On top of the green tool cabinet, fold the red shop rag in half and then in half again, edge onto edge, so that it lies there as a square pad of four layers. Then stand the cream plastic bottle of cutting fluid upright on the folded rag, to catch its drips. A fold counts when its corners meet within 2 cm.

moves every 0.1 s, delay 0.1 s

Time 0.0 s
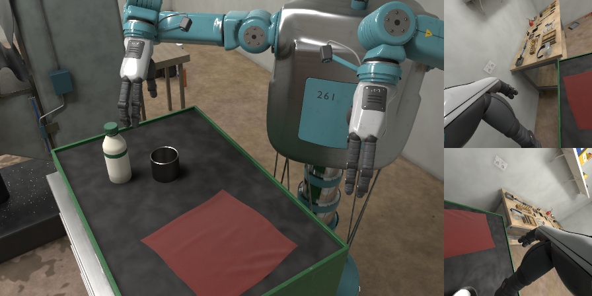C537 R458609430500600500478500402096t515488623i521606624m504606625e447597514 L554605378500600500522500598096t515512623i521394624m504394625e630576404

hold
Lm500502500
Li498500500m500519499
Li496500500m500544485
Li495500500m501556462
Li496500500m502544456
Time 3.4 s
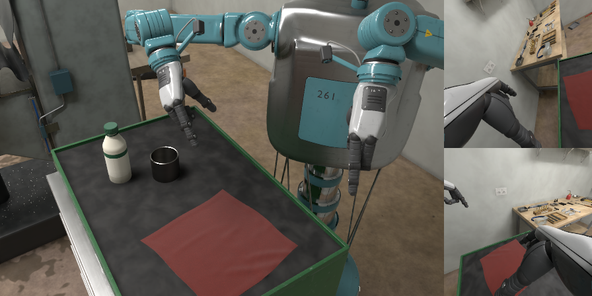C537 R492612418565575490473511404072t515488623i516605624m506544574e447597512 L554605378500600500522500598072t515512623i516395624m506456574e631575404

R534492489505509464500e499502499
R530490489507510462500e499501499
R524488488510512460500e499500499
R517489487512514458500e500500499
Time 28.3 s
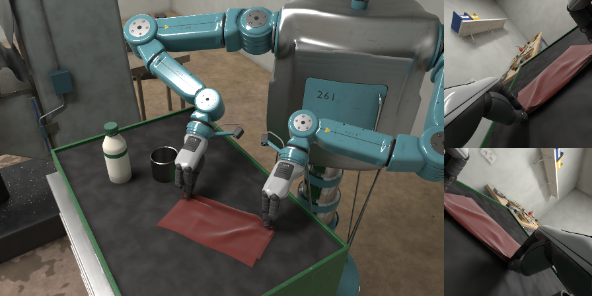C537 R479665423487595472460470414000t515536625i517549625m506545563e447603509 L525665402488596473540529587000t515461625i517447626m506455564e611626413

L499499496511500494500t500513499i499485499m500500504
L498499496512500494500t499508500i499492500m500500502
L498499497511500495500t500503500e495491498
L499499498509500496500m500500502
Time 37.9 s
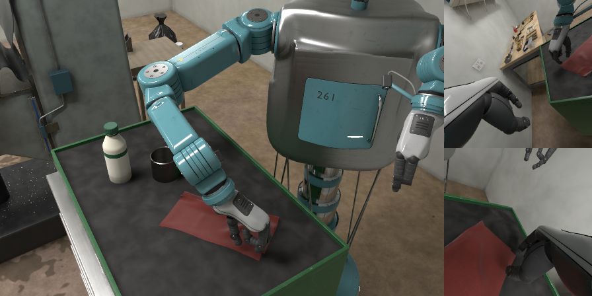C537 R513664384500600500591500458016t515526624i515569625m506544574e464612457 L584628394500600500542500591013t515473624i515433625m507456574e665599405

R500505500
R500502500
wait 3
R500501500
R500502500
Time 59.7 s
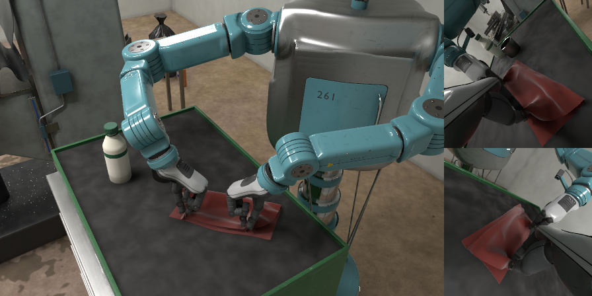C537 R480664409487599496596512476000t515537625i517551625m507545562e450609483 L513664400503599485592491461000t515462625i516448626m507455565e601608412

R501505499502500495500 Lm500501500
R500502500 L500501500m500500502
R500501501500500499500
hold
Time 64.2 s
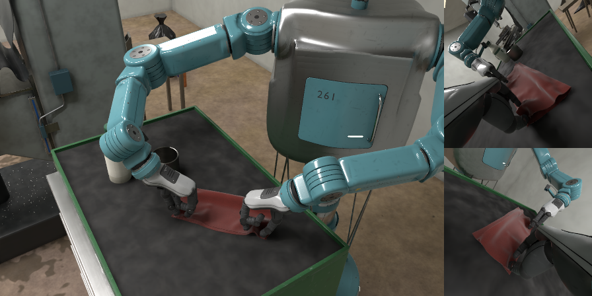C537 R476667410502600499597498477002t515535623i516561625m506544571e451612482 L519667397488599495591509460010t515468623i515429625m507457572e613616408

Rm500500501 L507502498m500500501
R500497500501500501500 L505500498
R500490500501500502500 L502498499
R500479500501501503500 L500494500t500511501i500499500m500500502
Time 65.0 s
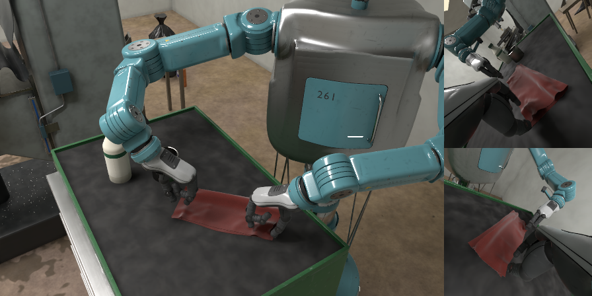C537 R476655410498600500596502473008t515530624i515564625m506544574e449607484 L522663396488599495591509460024t515481624i515426626m507457574e616615407

R489466510500518499500 L501488508502497496500
R488471510500518499500 L501491510502496496500
R487474510500517499500 L501494510502496496500
R487477510499517499500 L501495510502496496500
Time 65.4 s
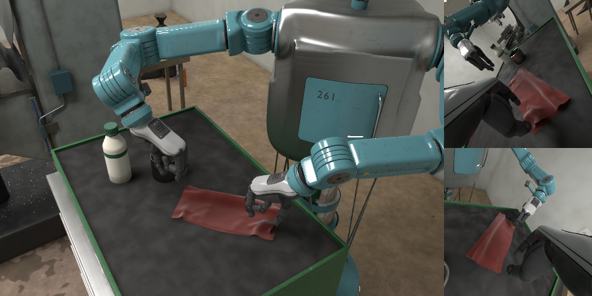C537 R471640415499600501586502450012t515528624i515566625m506544574e447602493 L522658399493600497593505464025t515481624i515426625m507457574e616611406

R487479510500518500500 L502495511502496496500
R487482509500517500500 L502495512502497497500e502492498
R489484507500514500500 L503498512502498498500e503494498
R491488506500511500500 L503500510501498499500
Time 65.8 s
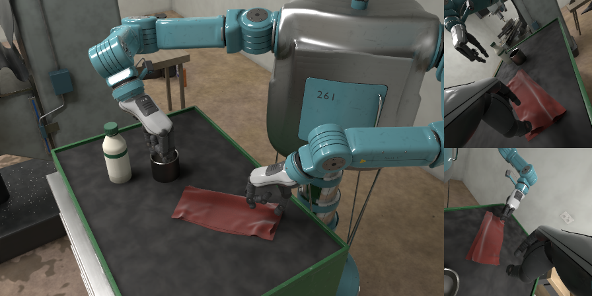C537 R465631419499600500570501429012t515528624i515566625m506544574e446598503 L523656404499600499595501469025t515481624i515426625m507457574e616608405

R493491505500509500500 L502501508
R496494503500505500500 L501501505
R498497501500502500500
L500501500
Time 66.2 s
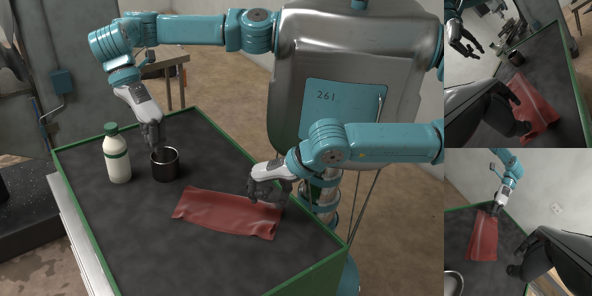C537 R462627421499600500561501420012t515528624i515566625m506544574e446596507 L524656408500600500596500471025t515481624i515426625m507457574e618607405

hold
hold
L500501500t500499500
L499508501i500501500
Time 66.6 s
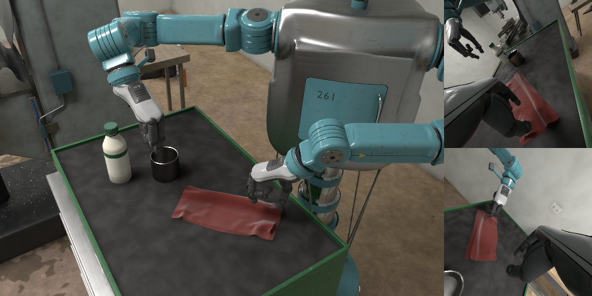C537 R462626421499600501560501420012t515528624i515566625m506544574e446596507 L524656408500600500596500471025t515481624i515426625m507457574e618607405

L497516503t500495500i500504500m500500499
L497520503t500498500i500501500m499500500
L498519502500500499500i500501500
L500514500t500495499i500505499m500500499
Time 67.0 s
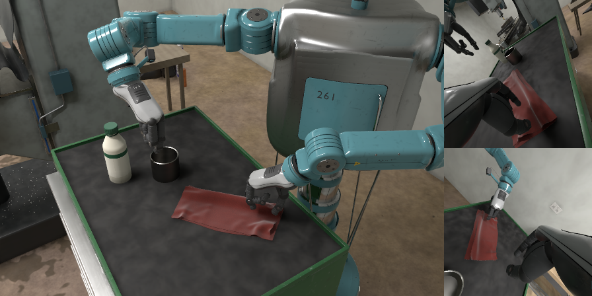C537 R462626421499600501560501420012t515528624i515566625m506544574e446596507 L523663408500600500596500471020t515478624i515428625m506457574e617610406

L500509500t500499500i500501500m500500501
L500504500t500496500i500504500m500500499
Lt500501501i500499501m500500501
Lt500498500i500502500
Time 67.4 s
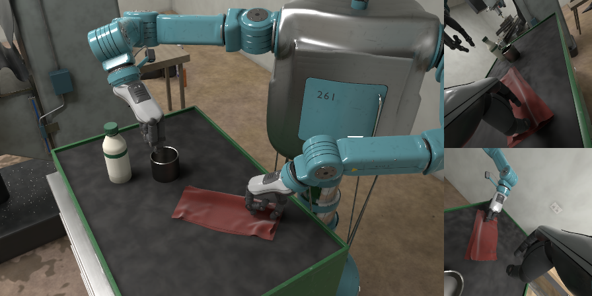C537 R462626421499600501560501420012t515528624i515566625m506544574e446596507 L523666409500600500596500471017t515475624i515430625m506457574e616613406

Lt500502500i500499500
hold
L500501500
L500502500
L500503500
L500503500
L500503500
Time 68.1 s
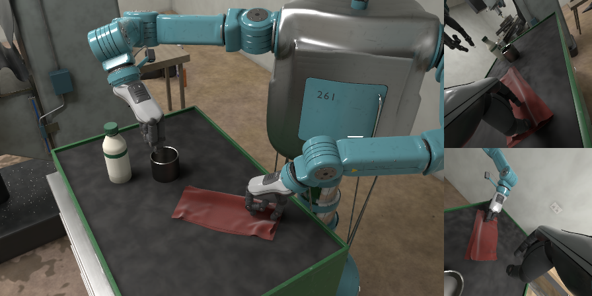C537 R462626421499600501560501420012t515528624i515566625m506544574e446596507 L523666409500600500596500471019t515477624i516429625m506457574e616613406

L500503500
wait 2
Lt500495500i499504500
L499503500
L498503501i500504500
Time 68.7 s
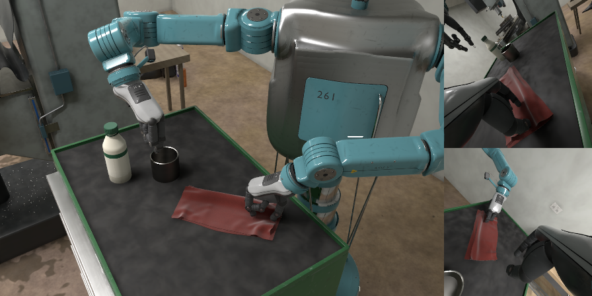C537 R462626421499600501560501420012t515528624i515566625m506544574e446596507 L523667409500600500596500471017t515476624i515431625m506457574e616613406

L497503501t500496500i500505500
L497503501t500496500i500505500
L498503501t500496500i500504500
L498503501t500496500i500505500
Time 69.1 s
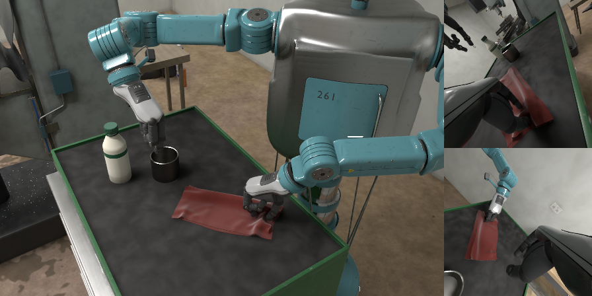C537 R462626421499600501560501420012t515528624i515566625m506544574e446596507 L522667409500600500596500471010t515471624i515436625m506457574e615613407

L498503501t500496500i500505500
L498503501t500496500i500505500
L498503501t501496500i501505500
L497503501t501495500i501505500
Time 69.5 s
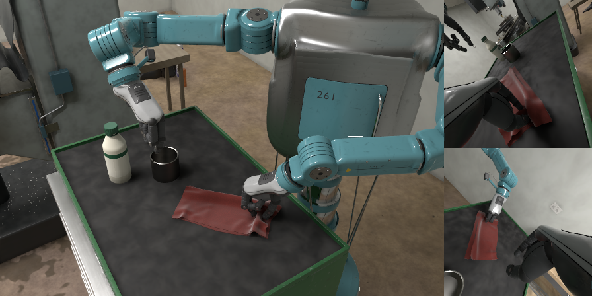C537 R462626421499600501560501420012t515528624i515566625m506544574e446596507 L521667409500600500596500471004t515468624i516441626m506457574e614613407

L497502501t500495500i500505500
Lt500495500i501505500
L500503500t500495500i501505500
L500503500t500495500i501506499
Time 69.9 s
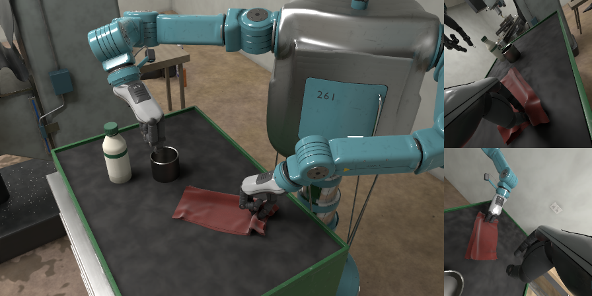C537 R462626421499600501560501420012t515528624i515566625m506544574e446596507 L520667410500600500596500471000t515463625i516446626m506457574e613613408

Lt500494499i501506498
hold
Lt501490497i501510497m500500498
Lt501486495i502515495m500500497
L500498500t502485495i503516494
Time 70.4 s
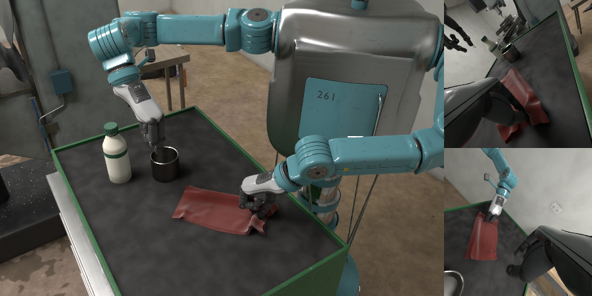C537 R462626421499600501560501420012t515528624i515566625m506544574e446596507 L520667410500600500596500471000t515462625i517447626m506457574e612613408

L501494500m500500497
L501487499m500500497
L502479499m500500497
L503471499m500500497
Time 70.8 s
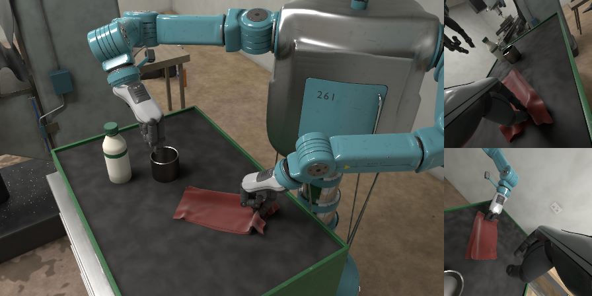C537 R462626421499600501560501420012t515528624i515566625m506544574e446596507 L520664410501600500596500471000t517463625i520448626m506457570e613612407

L506466498m500500497
L508463497m500500497
L510462497m500500497e510477494
L511462497m500500497
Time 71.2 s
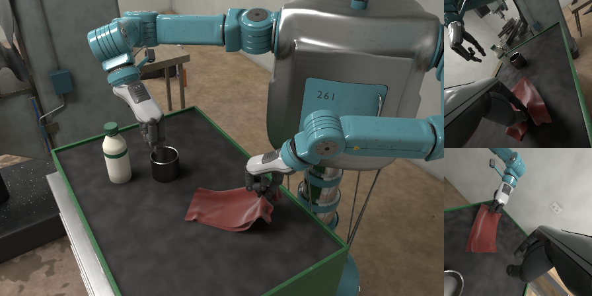C537 R462626421499600501560501420012t515528624i515566625m506544574e446596507 L522650409500600500596500471000t517463625i521448626m506457567e615605405

L512462496m500499498
L512463496m500499498
L512463496
L511465497m500499499
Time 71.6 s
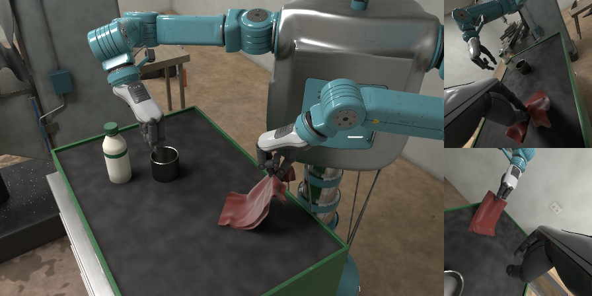C537 R462626421499600501560501420012t515528624i515566625m506544574e446596507 L527634407500600500596500471000t517463625i521448626m506456564e620596403

L509470497
L508476497
L506480498e503488500
L505484499e503488501
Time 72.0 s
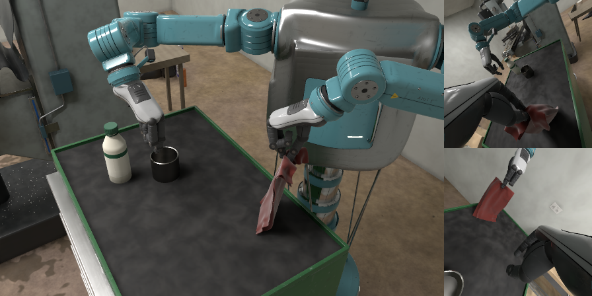C537 R462626421499600501560501420012t515528624i515566625m506544574e446596507 L531621406500600500596500471000t517463625i521448626m506455563e622590403

L503489499
L502493499
hold
R500500499
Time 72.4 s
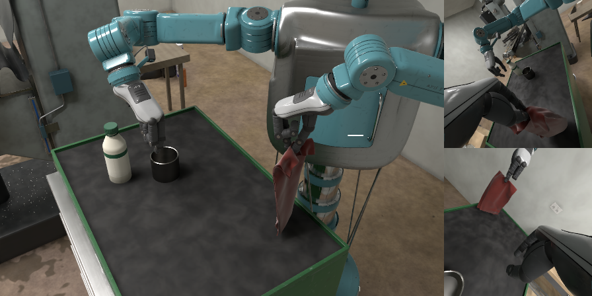C537 R462626421499600501560501420012t515528624i515566625m506544574e446595507 L533616406500600500596500471000t517463625i521448626m506455563e623587403

hold
hold
hold
hold
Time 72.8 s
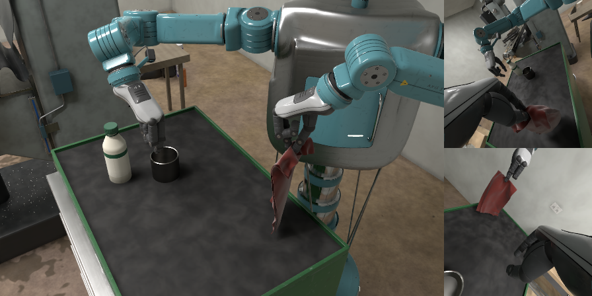C537 R462626421499600501560501420012t515528624i515566625m506544574e446596507 L533615405500600500596500471000t517463625i521448626m506455563e623587403

hold
hold
hold
hold
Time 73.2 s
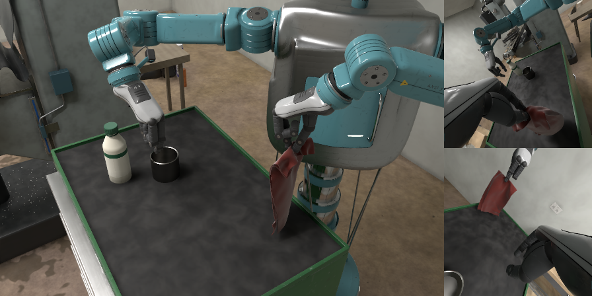C537 R462626421499600501560501420012t515528624i515566625m506544574e446595507 L533615405500600500596500471000t517463625i521448626m506455563e623587403

hold
hold
hold
hold
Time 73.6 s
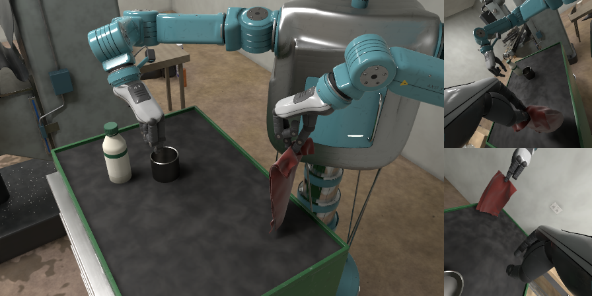C537 R462626421499600501560501420012t515528624i515566625m506544574e446596507 L533615405500600500596500471000t517463625i521448626m506455563e623587403

hold
hold
hold
hold
